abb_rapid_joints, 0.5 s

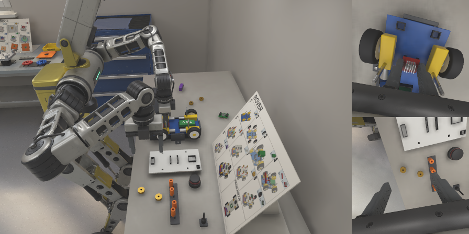R joints 128 82 -107 118 -75 106 -53, 330 -359 183, 0 0 -100, 100 1 0, 78. L joints 108 1 -111 91 108 -71 84, 386 -60 58, 0 1 -100, -1 100 1, 28. Torso joints 370. Base. Camera 419 -968 753, 1 81 -59, 100 -4 -3
T_ROB_R: MoveAbsJ [128.5,81.6,-107.1,118.4,-74.8,106.1,-52.6], vmax, fine, tool0;
T_ROB_R: g_MoveTo 78.3;
T_ROB_L: MoveAbsJ [107.7,0.8,-110.6,90.8,108.5,-70.7,84.2], vmax, fine, tool0;
T_ROB_L: g_MoveTo 28.0;
Set_torso [370.1];
Set_base [0.0,0.0,0.0];

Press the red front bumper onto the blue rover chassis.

T_ROB_R: MoveAbsJ [128.5,81.5,-107.1,118.4,-74.8,106.1,-52.5], vmax, fine, tool0;
T_ROB_L: MoveAbsJ [114.5,5.8,-105.5,92.9,114.3,-77.5,82.0], vmax, fine, tool0;
Set_base [0.0,-0.1,0.0];
